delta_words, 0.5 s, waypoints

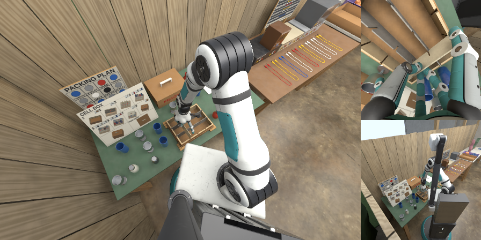R 14 843 371, -3 100 -8, -87 -7 -49, 1, tips 0 -7 147, 89 -29 145, 6 6 149, -6 7 147, -99 -33 140. Base. Camera 965, 0 90 43, 100 0 0

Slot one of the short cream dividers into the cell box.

R down 5 close 1t501510495i500500500m490487491r507491494l500500500
